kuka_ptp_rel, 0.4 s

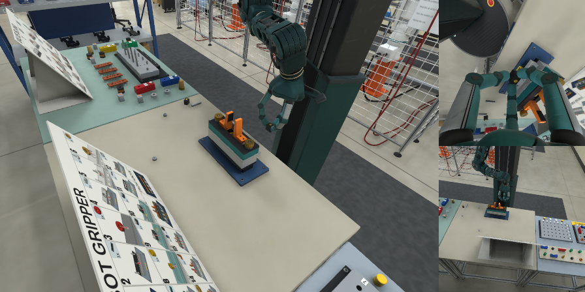R joints -93 -31 125 24 -104 69, 64 113 112, 22 12 -97, 86 45 25, 18, tips 0 -13 149, 17 10 151, -17 10 152. Torso joints 844. Base. Camera 321 658 551, -13 -72 -68, -99 15 4

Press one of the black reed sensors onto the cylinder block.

PTP_REL {A1 -0.28, A2 0.00, A3 0.01, A4 0.01, A5 0.10, A6 0.27}
GRIP(3.4)
SET_base({forward 15.5, left 0.0, turn_left 0.00})
